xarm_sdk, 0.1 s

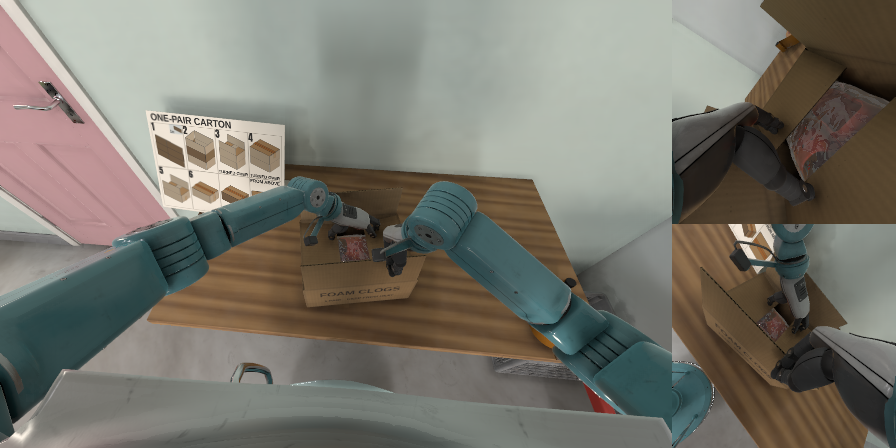R 356 -97 1018, -33 -9 -94, 91 22 -34, 0, tips 15 49 122, 22 46 124, 7 50 125. L 514 -9 904, 18 2 -98, -16 99 -1, 96, tips 17 7 122, 21 -106 124, 4 -106 125. Base. Head 4 54. Camera 97 5 1524, 59 4 -81, 7 -100 0
right.set_servo_cartesian([356.0, -96.6, 1017.9, -160.0, 0.4, 103.7])
right.set_gripper_position(0)
right.move_thumb(14.5, 49.3, 121.6)
right.move_index(21.8, 46.1, 123.8)
right.move_middle(7.4, 50.0, 124.9)
left.set_servo_cartesian([514.4, -9.2, 903.8, -179.7, 10.3, -170.5])
left.set_gripper_position(850)
left.move_thumb(16.8, 7.0, 122.5)
left.move_index(21.2, -105.9, 124.1)
left.move_middle(4.0, -106.4, 125.3)
base.move(0.0, 0.0, 0.0)
head.move(4.0, 54.0)

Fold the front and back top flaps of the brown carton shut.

right.set_servo_cartesian([374.6, -93.2, 1007.7, -160.9, 0.2, 103.7])
right.move_thumb(19.0, 74.8, 106.2)
right.move_index(18.7, 28.2, 113.3)
right.move_middle(4.7, 38.4, 118.4)
left.set_servo_cartesian([513.7, -9.3, 902.0, -179.7, 10.1, -170.6])
left.move_thumb(18.0, 7.0, 122.5)
left.move_index(21.1, -106.6, 123.7)
left.move_middle(4.1, -108.1, 125.1)
head.move(3.9, 54.0)
